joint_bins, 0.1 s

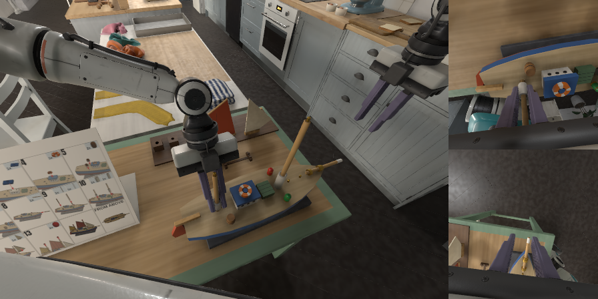R joints 111 38 -115 68 -70 85 -96, 573 -304 239, 1 1 -100, -85 -52 -1, 36. L joints 104 29 -117 108 122 -63 94, 323 60 142, -36 -21 -91, 51 -86 0, 18. Torso joints 409. Base. Head 9 51. Camera 145 13 572, 62 10 -77, 16 -99 0

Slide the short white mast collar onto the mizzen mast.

128 128 128 128 128 128 128 71 127 128 127 127 127 129 128 26 128 128 128 128 128 128
